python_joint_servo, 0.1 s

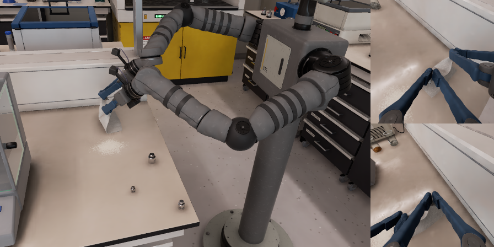R joints 101 18 -112 83 -151 82 71, 752 -113 100, 71 -21 -67, -28 -96 0, 1. L joints 66 18 -57 78 -142 70 -13, 742 -18 86, 54 -51 -67, -68 -73 0, 0. Camera 738 995 649, -24 -81 -53, -97 25 6
right.servo_j([1.771, 0.315, -1.956, 1.450, -2.628, 1.438, 1.236])
right.gripper.move(0.001)
left.servo_j([1.159, 0.320, -1.004, 1.359, -2.486, 1.224, -0.230])
left.gripper.move(0.000)

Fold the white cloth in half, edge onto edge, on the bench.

right.gripper.move(0.000)
